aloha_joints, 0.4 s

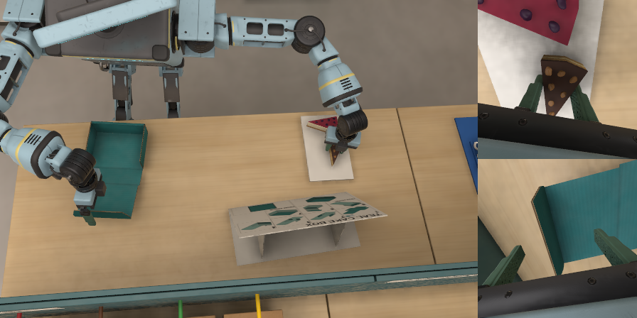R joints 121 18 -88 89 76 -88 -18, 580 -44 872, 24 0 -97, -97 1 -24, 110. L joints 103 97 -91 73 98 -71 -35, 317 738 768, 0 0 -100, 17 99 0, 42. Torso joints 334. Base. Camera 904 338 2090, -37 4 -93, -2 100 5
[1.801, 1.695, -1.594, 1.279, 1.711, -1.248, -0.612, 0.38, 2.118, 0.308, -1.531, 1.550, 1.328, -1.529, -0.316, 1.00, 0.334, 0.000, 0.000, 0.000]

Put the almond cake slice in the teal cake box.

[1.805, 1.701, -1.579, 1.285, 1.704, -1.266, -0.609, 0.35, 2.118, 0.308, -1.531, 1.551, 1.328, -1.529, -0.316, 1.00, 0.334, 0.000, 0.000, 0.000]
